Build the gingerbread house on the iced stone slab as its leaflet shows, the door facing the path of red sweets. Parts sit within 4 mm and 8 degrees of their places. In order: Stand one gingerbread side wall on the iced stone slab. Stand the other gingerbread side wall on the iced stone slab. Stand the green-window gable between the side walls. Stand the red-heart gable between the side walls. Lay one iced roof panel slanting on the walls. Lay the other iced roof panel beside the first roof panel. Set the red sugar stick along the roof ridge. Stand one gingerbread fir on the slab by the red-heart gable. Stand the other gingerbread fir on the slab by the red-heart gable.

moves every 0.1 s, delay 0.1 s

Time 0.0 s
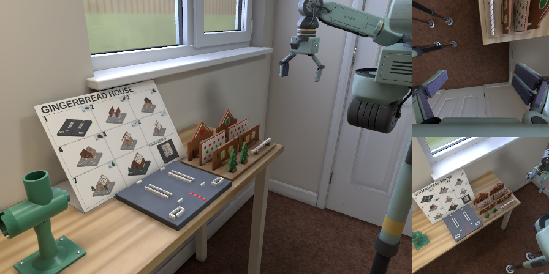C522 R587550517499600500428499569120e673519506

hold
R500497500
R500492500e500492500
R500487500e500486500
R500488500e501486500
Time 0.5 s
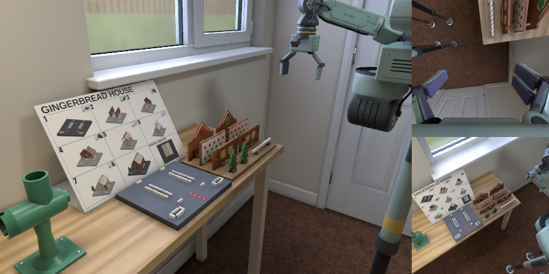C522 R587546517499600500428499569120e672515506

R500494500
hold
hold
hold
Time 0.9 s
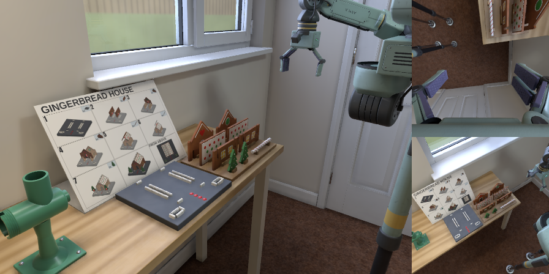C522 R587545517499600500428499569120e673514506

hold
Re498509508
Re494518515
Re493521517
hold
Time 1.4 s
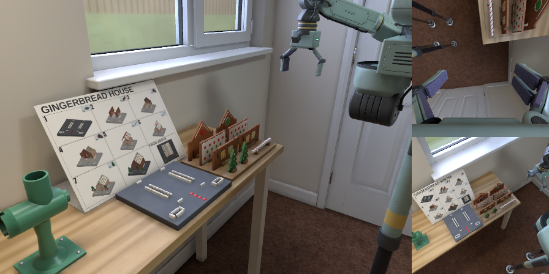C522 R587545517498600500428499569120e671520511

Re497504504
hold
hold
hold
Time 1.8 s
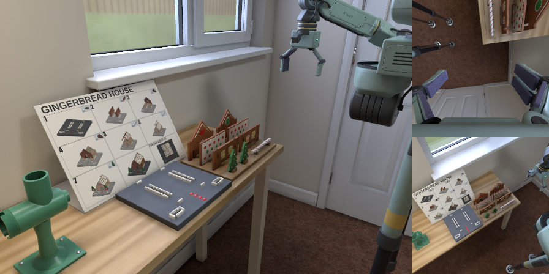C522 R587545517499600500428499569120e670521512

hold
B492499500
B478498500
B465498500
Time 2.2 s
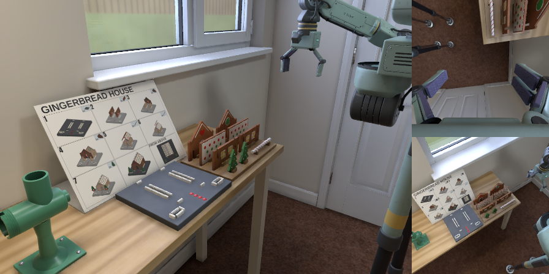C522 R588545516499600500428499569120e671521511

B462498500
B472498500
hold
hold
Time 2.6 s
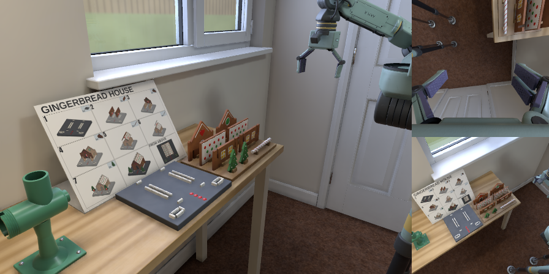C522 R601544507498600500428499569120e683521502

hold
hold
hold
hold
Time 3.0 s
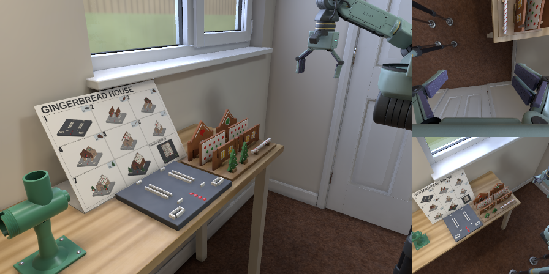C522 R600545508498600500428499569120e682521503

R498501500499500500460
R489507500497499503460e500494497
R478515501493498506460e497497501
R468522503490498508460
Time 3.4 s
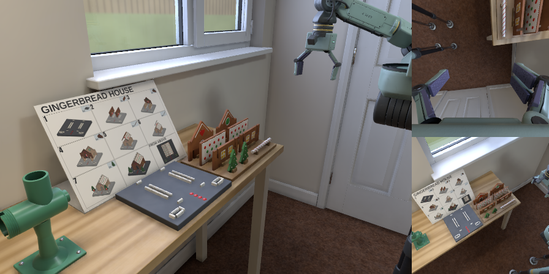C522 R596547508496600497427499569112e682520502

R461526503488498510460
R457529502487498511460
R457528502487497511460
R457528503487497511460
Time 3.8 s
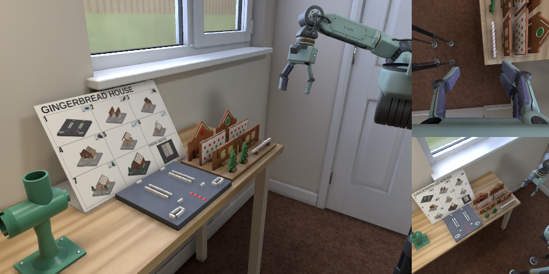C522 R577560510480595475424501565072e673532513

R457529503486497512460
R457529502486498512463
R456530502486498512500
R459531503487498511500
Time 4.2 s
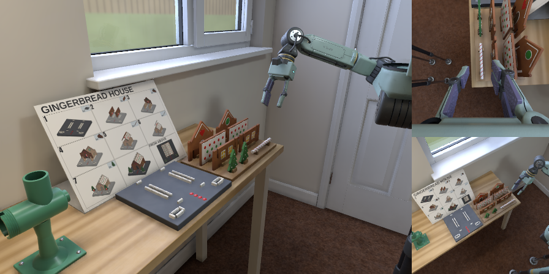C522 R558572511467583456421501562036e663550520

R464533502488498510500
R476530501491498508500
R485525501494499506500
R494514501
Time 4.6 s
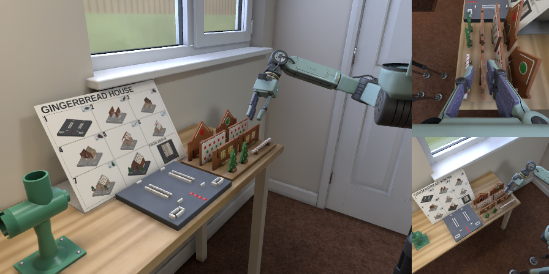C522 R547585512459571443419501559026e655565522

hold
hold
hold
R498507497500500501500
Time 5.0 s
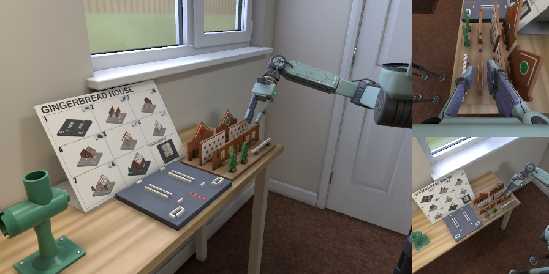C522 R546586512458571443420500559026e655566522

R496515495
R496519494e500506499
R496519494e500506499
R496517494
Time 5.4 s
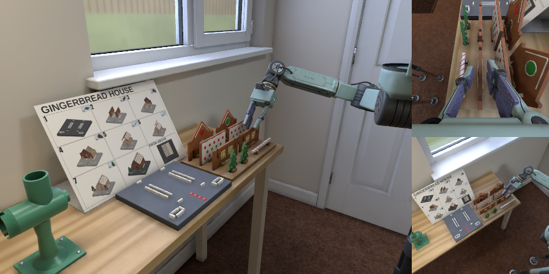C522 R545593510458571443419500559026e656569521

R496513496
R498507498
R500502499
hold
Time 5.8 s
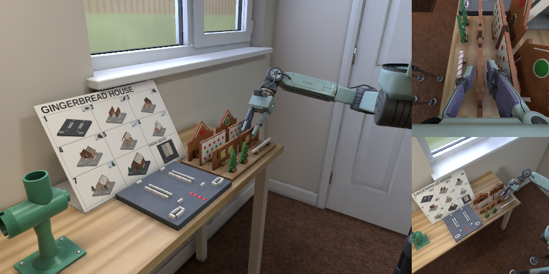C522 R543597508458571443420500559026e655571521

R500500500
hold
hold
R500500500500500500481
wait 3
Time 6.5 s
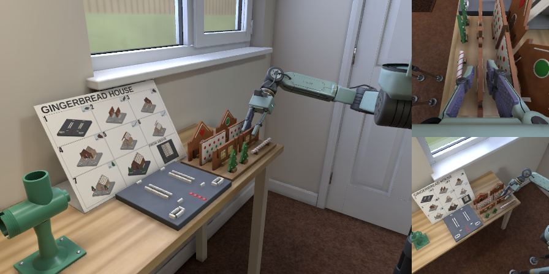C522 R544597508458571443420500559022e655571521

hold
hold
R500492500
R500479500
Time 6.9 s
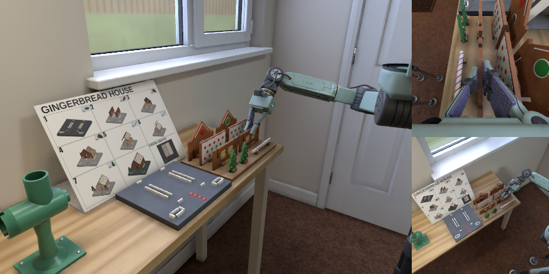C522 R544597508458571443420500559008e655571521

R500466500500504500500
R500459500500510500500
R499458499500516500500
R495459496500519501500
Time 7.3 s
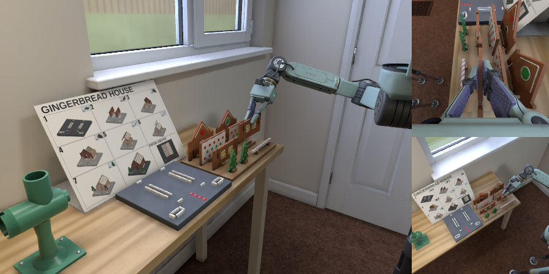C522 R543584508454571446424500565008e657565521

R490465490500519501500
R483474481499519500500
R476484472499519500500
R469494464500517501500
